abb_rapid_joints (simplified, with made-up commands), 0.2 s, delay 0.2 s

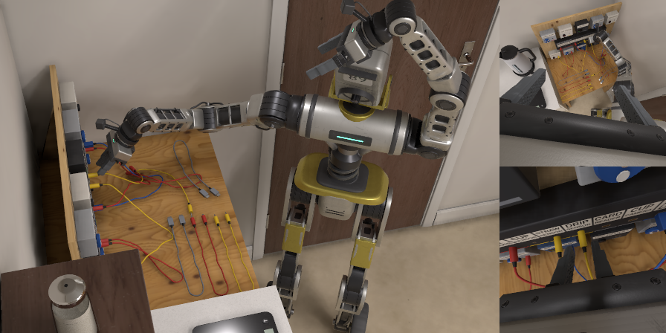R joints -30 46 67 104 37 -87 26, 229 -705 175, 29 -54 -79, -88 -48 0, 27. L joints 155 1 -85 37 -22 93 -25, 273 -103 735, 4 -75 -67, -99 6 -12, 110. Torso joints 473. Base. Camera 1516 1 1646, -69 -14 -71, -24 97 5
T_ROB_R: MoveAbsJ [-29.9,45.7,66.5,104.3,36.6,-87.1,25.8], v10, fine, tool0;
T_ROB_R: g_MoveTo 27.4;
T_ROB_L: MoveAbsJ [155.1,0.8,-85.4,37.2,-21.9,92.7,-24.8], v10, fine, tool0;
T_ROB_L: g_MoveTo 110.0;
Set_torso [473.1];
Set_base [0.0,0.0,0.0];

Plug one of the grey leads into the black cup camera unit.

T_ROB_R: MoveAbsJ [-32.4,36.2,68.9,129.3,27.5,-97.3,37.2], v500, fine, tool0;
T_ROB_L: MoveAbsJ [155.0,0.7,-85.4,37.1,-21.9,92.7,-24.8], v10, fine, tool0;
